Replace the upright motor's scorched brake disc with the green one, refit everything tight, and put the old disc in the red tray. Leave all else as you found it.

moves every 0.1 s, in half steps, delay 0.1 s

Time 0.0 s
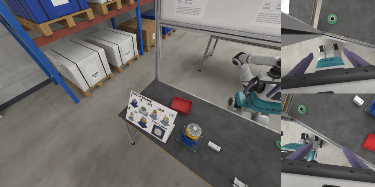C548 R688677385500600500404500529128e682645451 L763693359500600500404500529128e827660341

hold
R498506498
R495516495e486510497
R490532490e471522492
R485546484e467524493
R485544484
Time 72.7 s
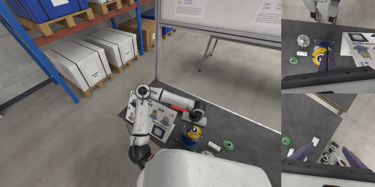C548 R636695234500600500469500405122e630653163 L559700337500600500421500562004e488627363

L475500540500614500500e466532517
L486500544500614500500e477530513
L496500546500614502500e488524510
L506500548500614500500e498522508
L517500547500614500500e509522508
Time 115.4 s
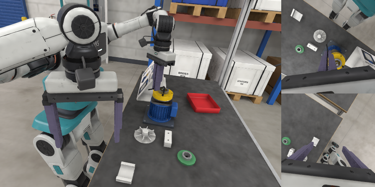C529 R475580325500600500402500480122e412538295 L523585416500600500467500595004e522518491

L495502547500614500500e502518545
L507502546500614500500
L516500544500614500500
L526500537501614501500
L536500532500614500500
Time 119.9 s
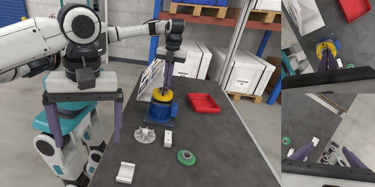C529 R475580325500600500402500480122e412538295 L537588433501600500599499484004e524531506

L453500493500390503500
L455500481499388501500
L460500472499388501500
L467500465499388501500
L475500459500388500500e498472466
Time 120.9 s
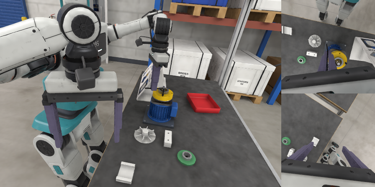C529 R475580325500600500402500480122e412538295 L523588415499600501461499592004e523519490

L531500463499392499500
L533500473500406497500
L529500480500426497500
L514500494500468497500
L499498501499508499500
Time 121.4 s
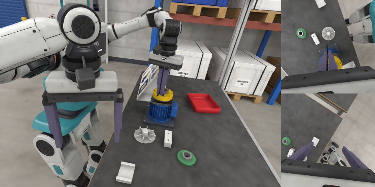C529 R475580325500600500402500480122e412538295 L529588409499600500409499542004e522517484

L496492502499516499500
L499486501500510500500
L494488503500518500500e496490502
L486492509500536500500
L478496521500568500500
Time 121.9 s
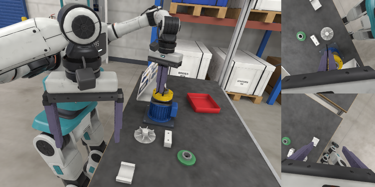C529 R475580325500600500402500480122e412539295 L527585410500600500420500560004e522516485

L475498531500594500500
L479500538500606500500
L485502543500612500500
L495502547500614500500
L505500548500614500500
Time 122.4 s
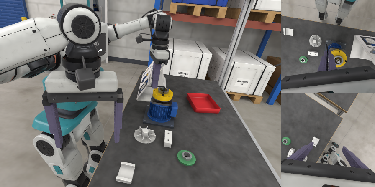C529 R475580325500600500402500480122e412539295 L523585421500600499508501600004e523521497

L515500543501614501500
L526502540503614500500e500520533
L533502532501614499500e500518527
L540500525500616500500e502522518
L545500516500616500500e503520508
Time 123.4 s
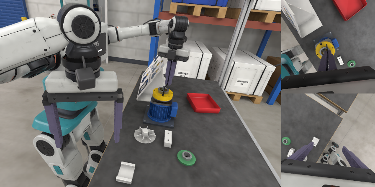C529 R475580325500600500402500480122e412539295 L543585429499600500577501436004e526533500

L528502460499616499500
L519500455499614499500
L507500453499614499500e503496452
L498500452499614499500
L488500454499614499500
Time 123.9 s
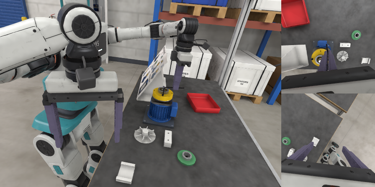C529 R475580325500600500402500480122e412538295 L547586417499600500479500402004e527534487

L481502459500612497500
L477500466499598499500
L476500476500578500500
L487500488500546500500
hold
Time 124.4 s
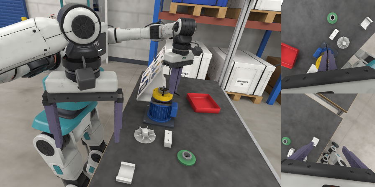C529 R475580325500600500402500480122e412538295 L542586409500600500415500447004e527535480

hold
hold
L496500504500502500500
L495502506500504500500
L496504504500504500500
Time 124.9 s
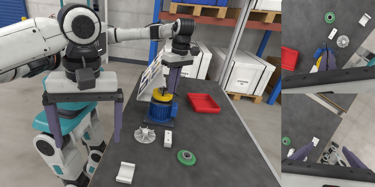C529 R475580325500600500402500480122e412538295 L541586409500600500414500449004e527535482

L499506501
L500508500
L500510500
hold
hold
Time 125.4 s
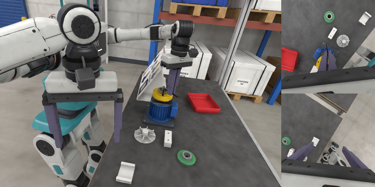C529 R475580325500600500402500480122e412538295 L541588409500600500413500450004e527536482

hold
L509500505500478500500
L516500512500452500500
L522500523500424500500
L524500533501402499500
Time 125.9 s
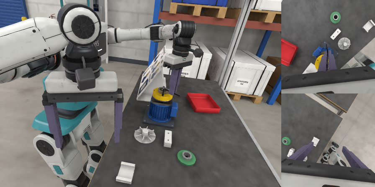C529 R475580325500600500402500480122e412538295 L544588412499600499436499423004e527536484

L519500541501392499500
L511500545501390499500
L501500547501392501500
L491500546501392501500e495490544
L481500542501390501500
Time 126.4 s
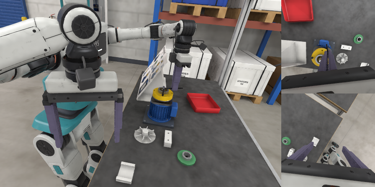C529 R475580325500600500402500480122e412538295 L547588423500600499523499403004e527535493

L474500538501390501500
L466500531501390501500
L460500523500390503500
L455500514500390503500
L453500504499390501500e494484513
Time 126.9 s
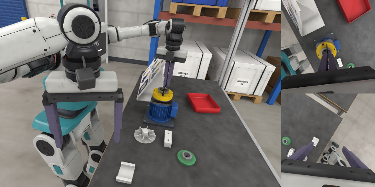C529 R475580325500600500402500480122e412538295 L538588432501600500596499472004e525533505

L454500494499390501500e494480503
L457500485500390503500e498482490
L462500474500390503500e500480479
L466500466499390501500
L474500460499390499500
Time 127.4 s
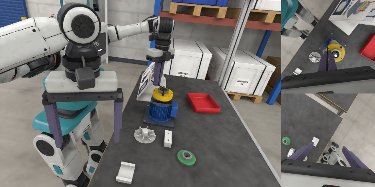C529 R475580325500600500402500480122e412538295 L525588428500600501564500577004e524527503

L484500456499388499500
L493500454497388500500
L503500452497390500500
L513500453499390499500
L520500456500392497500e494476459
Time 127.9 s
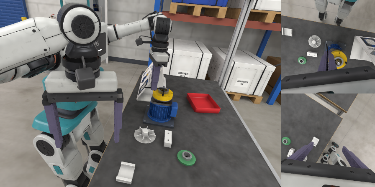C529 R475580325500600500402500480122e412538295 L523588416499600500465499594004e524522491

L525500466500406497500e491476468
L523500478499426499500
L511500491499470499500
L499498501500508497500
L496492504501514499500
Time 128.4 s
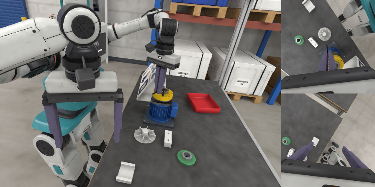C529 R475580325500600500402500480122e412538295 L526587411500600500425500567004e523519486

L499484501500508500500
L497476503500510500500
L493468510500518500500
L489454530500528500500
L483444555500536500500
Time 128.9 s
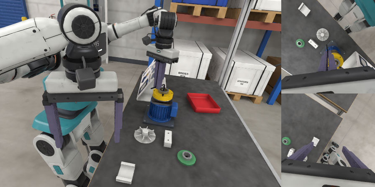C529 R475580325500600500402500480122e412538295 L525579414500600500437500578004e522516490

L476446589500538500500
L472452618501538501500
L471454630501540501500
L473456632503540503500
L474456630503540503500
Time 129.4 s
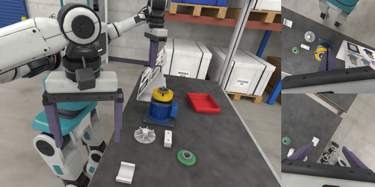C529 R475580325500600500402500480122e412539295 L518566445501600499470502595004e515516519

L477456630504540501500e442510604
L478460623503540500500e435508593
L480464606501538501500e442516577
L487476580503534503500e453510552
L494486551503526503500e470506530
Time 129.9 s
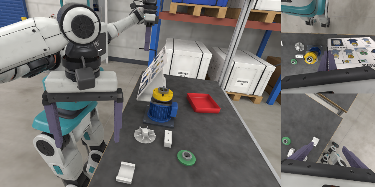C529 R475580325500600500402500480122e412539295 L513556475500600499506501600004e499520542

L497492524501514501500
hold
hold
hold
hold
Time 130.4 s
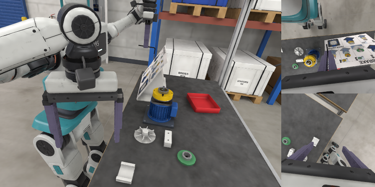C529 R475580325500600500402500480122e412538295 L512555478500600500512500599004e498521544

hold
B500500505
B500500513
B500500522
L500500503 B500500531
R501500501 B500500540
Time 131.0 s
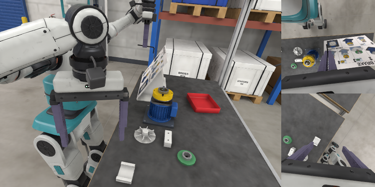C529 R481580328500600500403500475122e420538294 L510555482500600500507500600004e490521549

B500500548
B500500554
B500500561
L499500501 B500500567
R501500501 B500500571
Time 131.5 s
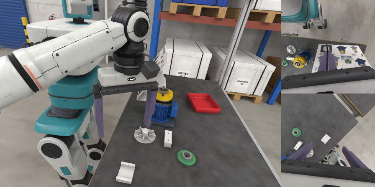C529 R501580342500600500410500456122e451538298 L498555500500600499486501599004e463521561

B500500575
B500500578
B500500579
L500500500501500501500 B500500579
B500500579
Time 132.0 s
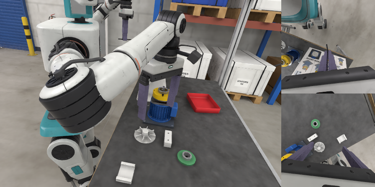C529 R525580369500600500427500431122e490538312 L475555519500600499458501591004e424521567

B500500578
B500500575
B500500571
B500500566
B500500561
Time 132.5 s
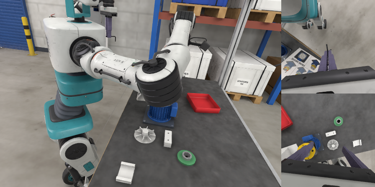C529 R538580398500600500448499415122e516538331 L451555530500600500436500577004e393521564

B500500554
B500500547
B500500539
R500500497 L501500499 B500500531
B500500522
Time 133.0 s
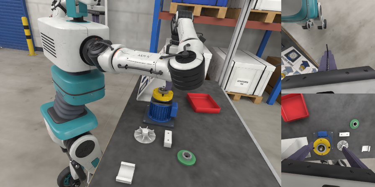C529 R542580422500600500466500406122e535538352 L431555534500600500422500562004e368521556

B500500513
L503500500500502500500
hold
hold
hold
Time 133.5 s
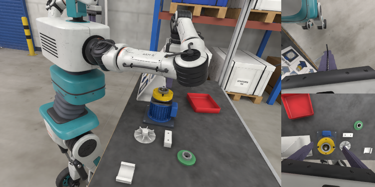C529 R543580427500600500470500405122e538538357 L427555534500600500420500560004e363521553

R499502501500506500500
R499504501500512500500
R496506502500520500500
R493508505500530500500
R492510506500534500500
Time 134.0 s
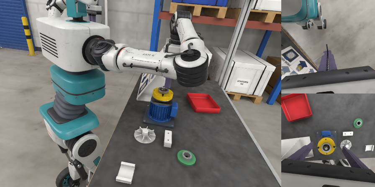C529 R542581427500600500458500409122e538539357 L427555534500600500420500560004e363521553

R492510503500536500500
R492510503500538500500
R492512506500538500500
R492512506500538500500
R492510506500538500500
